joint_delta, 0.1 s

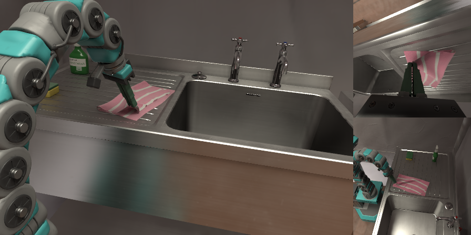R joints 6 -4 0 17 -8 32 14, 413 -88 943, 44 -18 -88, 39 92 0, 2. Torso joints 200. Camera -303 -341 1259, 89 14 -43, 19 -98 7

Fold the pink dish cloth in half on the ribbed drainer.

R500500500499500500500498
